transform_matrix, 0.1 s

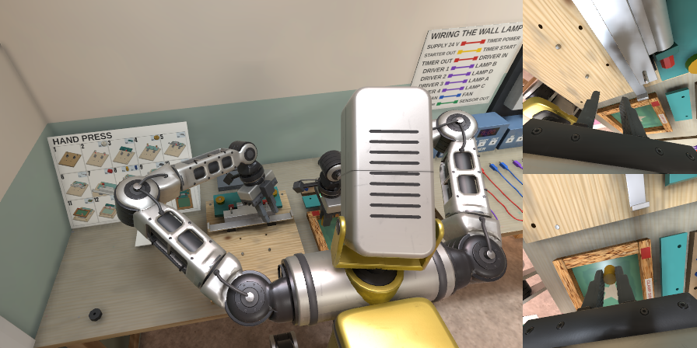R 326 -32 88, 0 -1 -100, 100 0 0, 19. L 359 127 109, -28 -29 -92, 71 -71 0, 34. Base. Camera -216 229 814, 72 -10 -68, -17 -99 -3
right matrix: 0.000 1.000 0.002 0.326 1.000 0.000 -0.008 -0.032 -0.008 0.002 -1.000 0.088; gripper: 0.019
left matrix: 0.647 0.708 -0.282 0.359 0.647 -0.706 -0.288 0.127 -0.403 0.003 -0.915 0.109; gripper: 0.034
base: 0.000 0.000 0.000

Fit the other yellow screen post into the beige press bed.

right matrix: -0.001 1.000 -0.001 0.288 1.000 0.001 -0.004 0.001 -0.004 -0.001 -1.000 0.089; gripper: 0.010
left matrix: 0.647 0.708 -0.282 0.359 0.647 -0.706 -0.288 0.127 -0.403 0.004 -0.915 0.109
